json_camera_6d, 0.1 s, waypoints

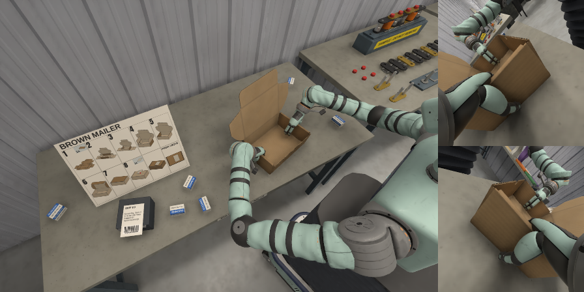R 358 -71 1102, -3 58 81, -74 53 -41, 24, tips 13 21 105, 18 58 105, 3 58 105. L 175 66 1011, 6 52 85, -74 59 -31, 8, tips 12 -29 104, 17 -49 104, 4 -51 104. Base. Camera 896, -2 -56 -83
{"right": {"position": [0.358, -0.071, 1.102], "rotation": [0.667, 0.616, -0.420, -0.745, 0.530, -0.405], "gripper": 0.024, "thumb": [0.013, 0.021, 0.105], "index": [0.018, 0.058, 0.105], "middle": [0.003, 0.058, 0.105]}, "left": {"position": [0.175, 0.066, 1.011], "rotation": [0.665, 0.615, -0.424, -0.745, 0.590, -0.311], "gripper": 0.008, "thumb": [0.012, -0.029, 0.104], "index": [0.017, -0.049, 0.104], "middle": [0.004, -0.051, 0.104]}, "base": [0.000, 0.000, 0.000]}

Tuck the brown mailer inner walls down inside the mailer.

{"right": {"position": [0.358, -0.073, 1.103], "rotation": [0.672, 0.604, -0.428, -0.740, 0.538, -0.403], "gripper": 0.016, "thumb": [0.013, 0.027, 0.105], "index": [0.018, 0.053, 0.105], "middle": [0.004, 0.053, 0.105]}, "left": {"position": [0.175, 0.067, 1.013], "rotation": [0.664, 0.613, -0.428, -0.744, 0.595, -0.303], "gripper": 0.000, "thumb": [0.014, -0.041, 0.100], "index": [0.017, -0.044, 0.103], "middle": [0.004, -0.049, 0.104]}, "base": [0.000, 0.000, -0.001]}
